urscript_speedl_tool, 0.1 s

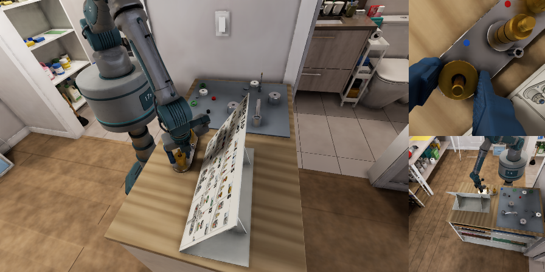R -116 562 478, -4 97 23, 93 -4 36, 43. Base. Camera 615, -6 70 71, 100 8 0

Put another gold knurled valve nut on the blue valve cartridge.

speedl(in_tool([-0.014, -0.001, -0.003, -0.24, -0.10, 0.62]), a=5)
rq_move(151)
set_base([0.000, 0.000, 0.00])
